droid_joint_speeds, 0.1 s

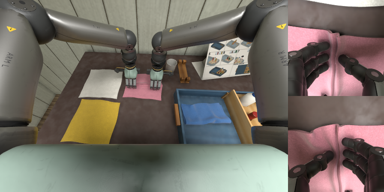R joints 108 13 -125 90 -59 18 -8, 551 -74 819, -2 0 -100, -100 9 2, 15, tips 0 -13 141, 23 19 145, 0 20 145, -23 19 145. L joints 106 12 -124 86 -61 19 -21, 564 77 820, -2 0 -100, 100 -9 -2, 15, tips 0 13 142, 23 -20 146, 0 -20 146, -23 -20 146. Torso joints 655. Base. Head 0 58. Camera 124 0 1367, 53 0 -85, 0 -100 0

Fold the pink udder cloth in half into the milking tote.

[0.00, 0.00, 0.00, 0.00, 0.00, 0.00, 0.00, 0.93, 0.000, 0.000, 0.000, 0.000, 0.000, 0.000, 0.000, -0.017, 0.002, 0.000, 0.000, 0.000, 0.00, 0.00, 0.00, 0.00, 0.00, 0.00, 0.00, 0.93, 0.000, 0.000, 0.000, 0.000, 0.013, -0.003, 0.000, 0.012, -0.004, 0.000, 0.011, -0.003, 0.000, 0.000, 0.000, 0.00, 0.00, 0.00]
